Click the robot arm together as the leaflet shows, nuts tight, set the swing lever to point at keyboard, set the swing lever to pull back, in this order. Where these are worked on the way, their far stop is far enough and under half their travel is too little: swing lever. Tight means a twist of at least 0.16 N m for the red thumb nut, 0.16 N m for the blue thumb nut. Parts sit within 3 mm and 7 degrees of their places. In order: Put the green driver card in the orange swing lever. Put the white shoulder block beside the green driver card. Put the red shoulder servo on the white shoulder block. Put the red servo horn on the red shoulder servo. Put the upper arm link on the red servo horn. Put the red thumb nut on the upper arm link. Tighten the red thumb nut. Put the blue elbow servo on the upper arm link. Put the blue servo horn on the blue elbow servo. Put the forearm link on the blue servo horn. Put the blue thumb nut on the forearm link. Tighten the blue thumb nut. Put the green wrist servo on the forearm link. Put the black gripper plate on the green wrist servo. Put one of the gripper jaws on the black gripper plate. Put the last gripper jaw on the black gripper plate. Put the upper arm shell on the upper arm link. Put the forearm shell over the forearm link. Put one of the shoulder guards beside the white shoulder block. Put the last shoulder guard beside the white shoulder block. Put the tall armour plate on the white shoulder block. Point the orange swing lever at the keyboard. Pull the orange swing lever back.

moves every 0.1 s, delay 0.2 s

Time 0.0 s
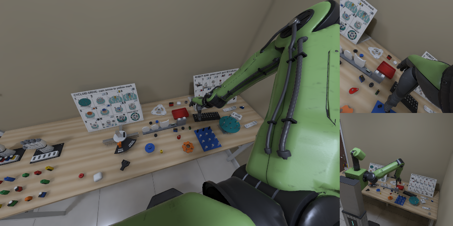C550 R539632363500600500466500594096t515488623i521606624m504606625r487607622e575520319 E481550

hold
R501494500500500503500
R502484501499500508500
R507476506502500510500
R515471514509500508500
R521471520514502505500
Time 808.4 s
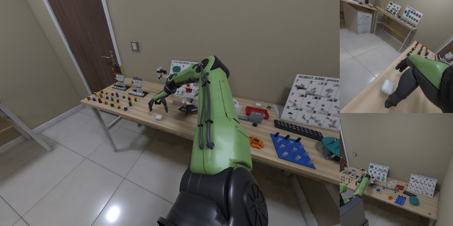C538 R481613398498599488401500515081t515499624i524595626m506595625r490540566e535533346 E445538

R500504499t500503500i500499500m500497500
Rt500508500i500497500m500495500r500500498
Rt500501500i500501500m501500500r499500500
Rt500504500i500498500m500498500r500500499
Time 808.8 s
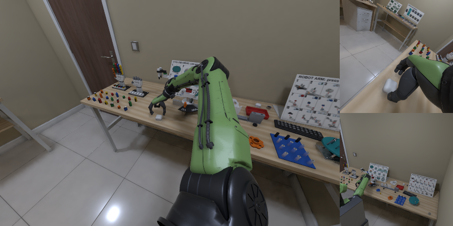C538 R480616398498599490401500516064t515509624i524588626m506586625r490540566e536534346 E445538

R500501500t500499500i500497500m500498500r500500501
R502505499501499500500t500503500i500499500m500498500
R504510499502499500500t501507500i500498500m500496500r500500499
R503514499503500500500t500499500m500499500r500500501
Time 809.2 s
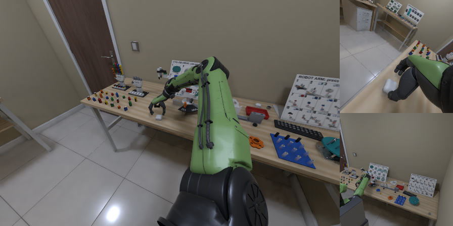C538 R481616398498600491401500515058t515511624i524585626m506584625r490540566e536534346 E445538

R501515499504500499500m500501500r500500501
R500515499505500499500r500500501
R500513499505500499500m500501500
R500508499
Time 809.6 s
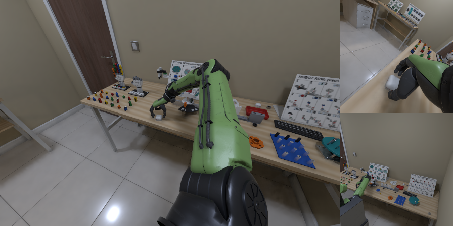C538 R482622398499600496401500515058t515511624i524584626m506583625r490540566e537536346 E445538

hold
hold
Rt500504500i500497500m500496500
Rt500505500i500496500m500495500
Rt500505500i500496500m500495500
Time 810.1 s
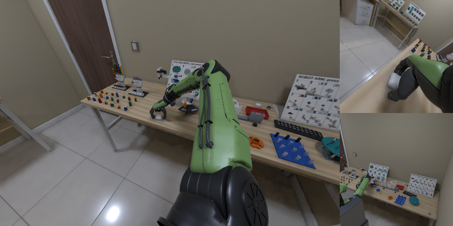C538 R482624398499600499401500515057t515511624i524583626m506583625r490540566e537536347 E445538

Rt500504500i500495500m500495500
Rt500504500i500495500m500495500
Rt500504500i500495500m500495500
Rt500504500i500494500m500495500
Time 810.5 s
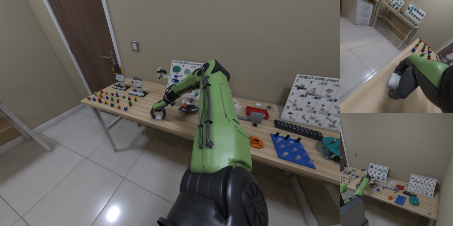C538 R482624398499600499401500515045t515517624i524577626m506576625r490540566e537536347 E445538

Rt500499500i500494500m500501500
Rt500501500i500498500m500499500
Rt500507499i500498499m500498499r500500499
Rt501512498i499496499m500495499r500500497
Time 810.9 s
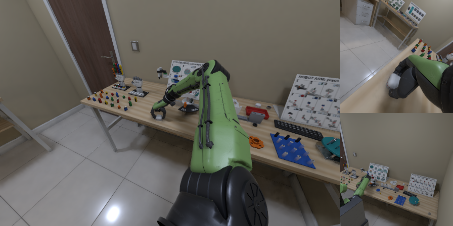C538 R482624398500600499401500515043t515516625i524573626m506574625r490540566e537536347 E445538

Rt501513498i499495499m500495499
Ri499494499r500500497
Rt501512498i500493498m500494498r500500497
Rr500500497
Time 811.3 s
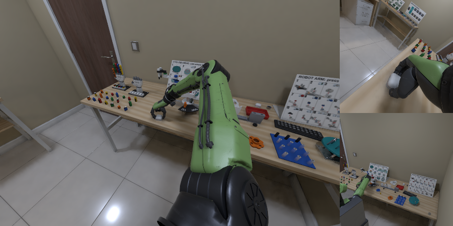C538 R482624398500600499401500515040t515519624i523573626m506573625r490540563e537536347 E445538

Ri499493499r500500497
R500500500
Ri499494499m499494499r500501497
hold
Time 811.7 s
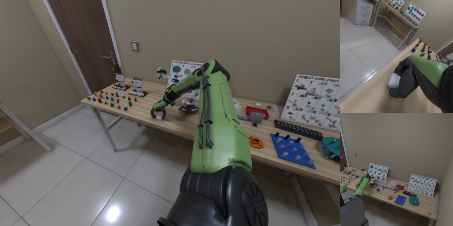C538 R482624398500600499401500515040t515518624i524573625m507573625r490540559e537536347 E445538

hold
Rr500501499
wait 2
R500490501497500501500r500501499
R500480504496500502500
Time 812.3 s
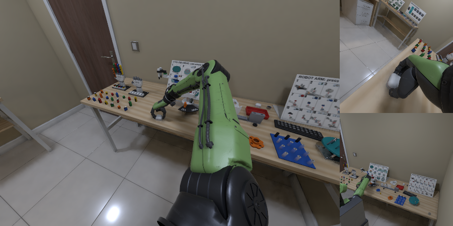C538 R482624398500600499401500515040t515518624i523573625m506573625r490542557e537536347 E445538

R497472513501502505500
R494470520508504508500
R493470525513506509500
R494472526515506509500
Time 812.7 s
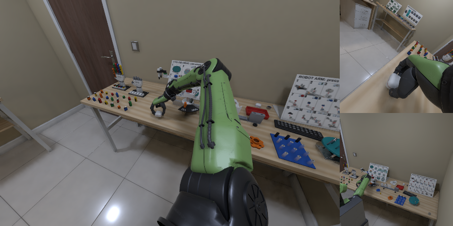C538 R480614403493600501402493518040t515518624i523573625m506573625r490543556e539534346 E445538

R495472527516507508500
R496471526515508508500
R497470525515508508500
R499469524515508508500
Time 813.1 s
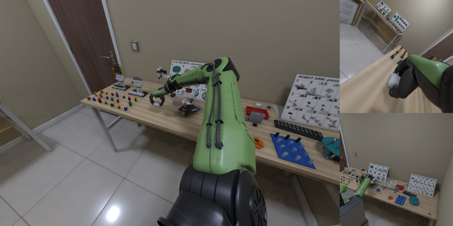C538 R477602415482596523406477524040t515518624i523573625m506573625r490543556e545533344 E445538

R501467524515509508500
R503466523515510509500
R505466521515510508500
R507465520514510508500
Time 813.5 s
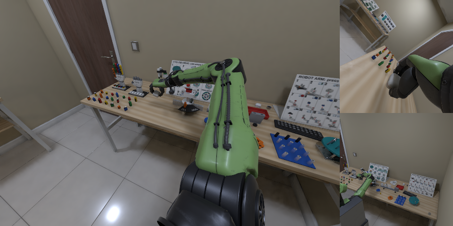C538 R477588426476586545413460529040t515518624i523573625m506573625r490543556e550534342 E445538

R508464519514511508500
R510464517513512508500
R512464516513512508500
R514464514512513507500
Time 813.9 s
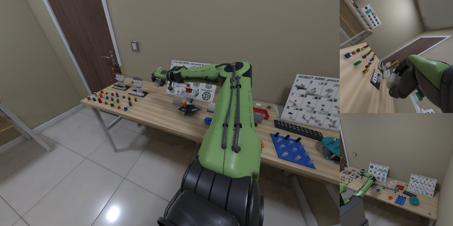C538 R481573435476572565423445533040t515518624i523573625m506573625r490543556e556536340 E445538

R517463513511514507500
R518464511511514508500
R520465509510514508500
R522467507509515508500
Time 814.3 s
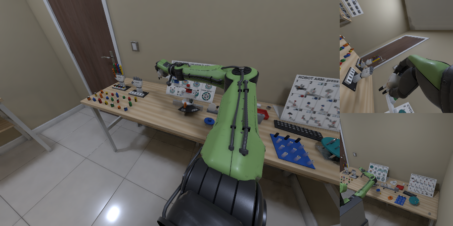C538 R488558441483558580437431536040t515518624i523573625m506573625r490543556e560540339 E445538

R524465505508515508500
R525468502508516508500
R526472500506516508500e505515498
R527472499505516509500e504517500
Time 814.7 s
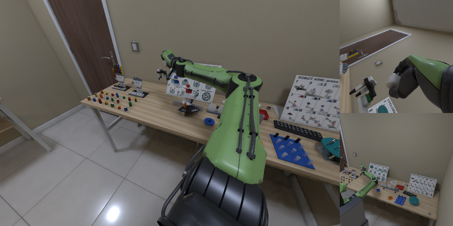C538 R498543444495547588454420539040t515518624i523573625m506573625r490543556e563544339 E445538

R528472496504516509500
R528478494503516508500
R518485496502510505500
R507493498
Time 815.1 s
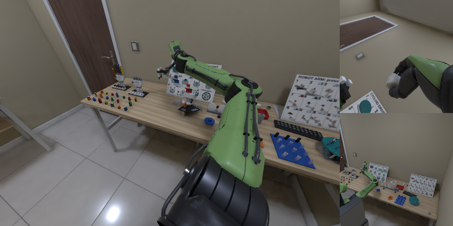C538 R510533443510542590474414543040t515518624i523573625m506573625r490543556e564550339 E445538

R501497499e499498501
Re500495500
hold
hold
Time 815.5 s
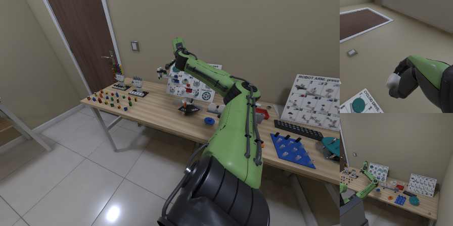C538 R512531442512542590477413543040t515518624i523573625m506573625r490543556e564550338 E445538

hold
R500495500t500512498e500494500
R500487499e500485500
R500480499e500476499
R499480499e500479500
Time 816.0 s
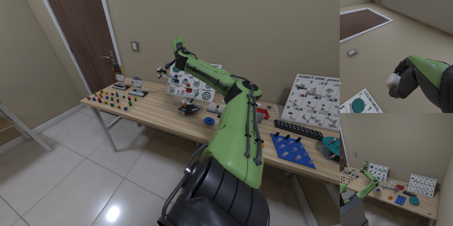C538 R512530442512541590477413543040t515518624i523573625m506573625r490543556e564548338 E445538

R500485500499500500500e499488501
Re499497501
R500499500
hold
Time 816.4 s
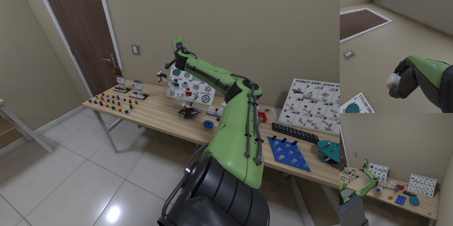C538 R512531443512542590477413544040t515518624i523573625m506573625r490543556e564551339 E445538

hold
hold
R513500501499507502500
R527502502498514504500
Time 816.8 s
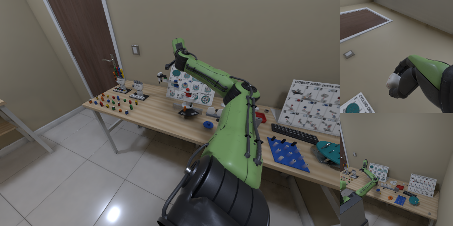C538 R512531442512542590477413544040t515518624i523573625m506573625r490543556e564552339 E445538

R535503502498517505500
R538504500497518505500
R540505500496518506500
R542508502495517508500
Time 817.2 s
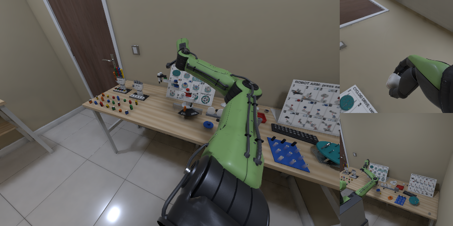C538 R523532443526545585491413549040t515518624i523573625m506573625r490543556e564550338 E445538

R543510504494515510500
R541514504493514512500
R536518504492513512500
R531522503491511512500
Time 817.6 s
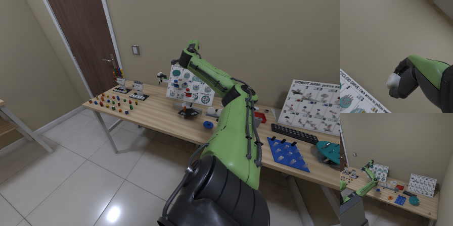C538 R541536444538556573514418556040t515518624i523573625m506573625r490543556e562557340 E445538

R525526502490510512500
R518529502489509513500
R510530501488507513500
R503531500487505513500
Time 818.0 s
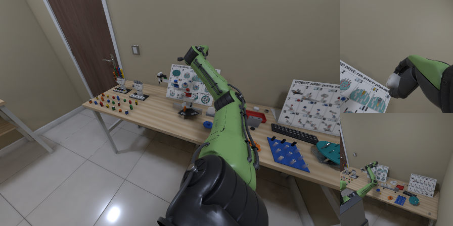C538 R553547445537572559537431562040t515518624i523573625m506573625r490543556e556564343 E445538

R495531499486503512500
R489530499486501512500
R481528498485499512500
R475525497485497512500
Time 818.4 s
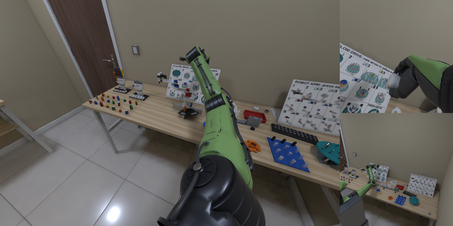C538 R553561445525588541552453571040t515518624i523573625m506573625r490543556e546567346 E445538

R468521496486495512500
R464517495487494511500
R459513494487492511500
R457511493487491510500
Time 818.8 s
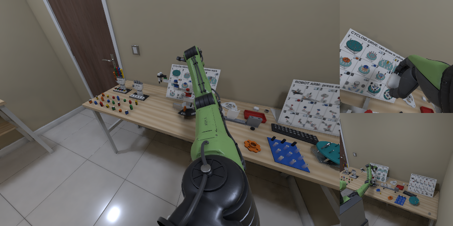C538 R541571443507597522554478581040t515518624i523573625m506573625r490543556e534566349 E445538

R463516493489492506500
R473523494491494501500
R486525497494497499500
R495522499496499498500
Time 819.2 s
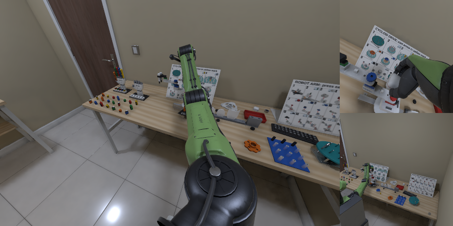C538 R525578440495600504546499589040t515518624i523573625m506573625r490543556e525563350 E445538

R499513500499500498500
hold
hold
hold
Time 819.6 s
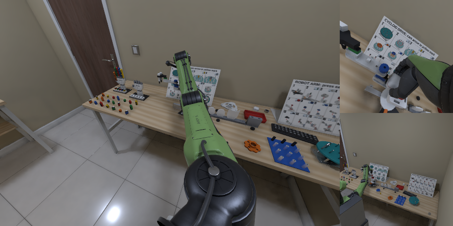C538 R522585439498600499544502590040t515518624i523573625m506573625r490543556e524565350 E445538

hold
R501499499
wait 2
R500499499
hold
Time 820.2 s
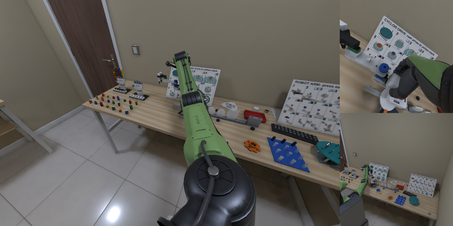C538 R522585439498600499545502590040t515518624i523573625m506573625r490543556e524565350 E445538

hold
hold
R500503500e500504500
R500508500e500509500
R500510499t501512498m501493498e500509500
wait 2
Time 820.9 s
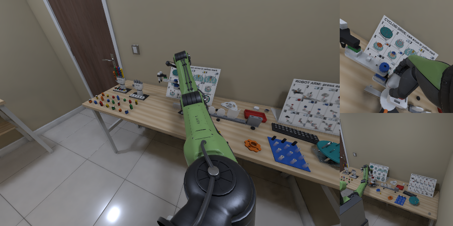C538 R522585439498600499544502590040t515518624i523573625m506573625r490543556e524566350 E445538

R500499499500500500500
hold
hold
R500502500
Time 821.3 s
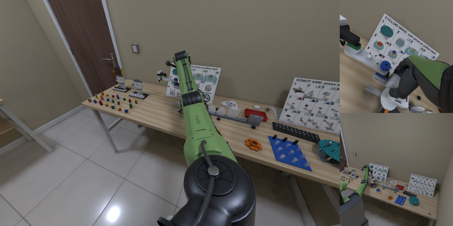C538 R522585439498600499544502590040t515518624i524573625m507573625r490543556e524565350 E445538

R500506500e500506500
R500509499e500510500
R500507499
hold
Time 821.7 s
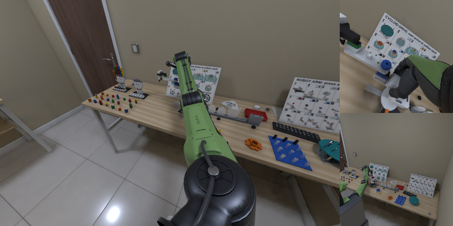C538 R522584439498600500544501590039t515518624i524573625m507573625r490543556e524565350 E445538

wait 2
R500503500
R500501500
R500498500e500495500
R500497500e500494500
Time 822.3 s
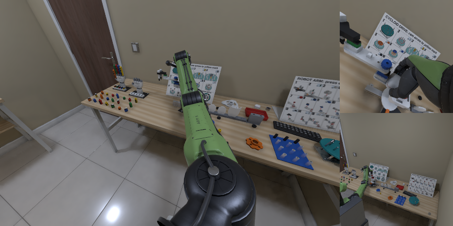C538 R523584439498600500544501590039t515519624i524573625m507573625r490543556e524565350 E445538

hold
hold
hold
hold
Rt501506499i500497500m499497499
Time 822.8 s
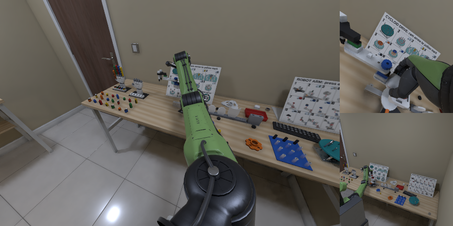C538 R522585439498600499544502590040t515518624i524573625m507573625r490543556e524565350 E445538

Rt500501500i500500501m500499500
Rt500499500i500501500m500502500
Rt500498500i500503500m501503500
Rt500497500i500504499m500504500
Rt500495500i500506500m500506500r500499502
Rt500497500r500499505
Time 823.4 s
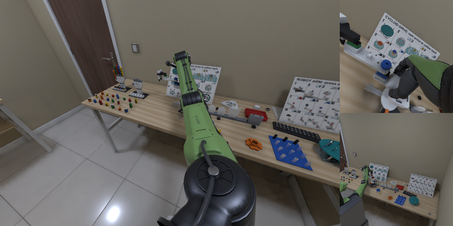C538 R522585439498600499544502590046t515515624i524576625m507576625r490543556e524565350 E445538

Rm499503500r500499505
Rr500499506
Rr500499505
R500496500r500499504
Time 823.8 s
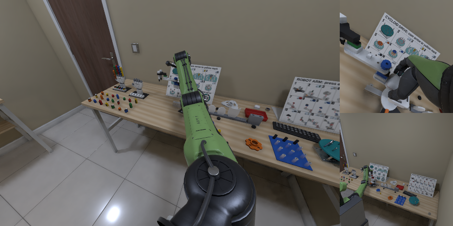C538 R522585439498600499544502590053t515512624i524580626m507581625r490541562e524565350 E445538

R500489500501500502500
R500479499502500504500
R501471499503500505500
R501466499504500506500
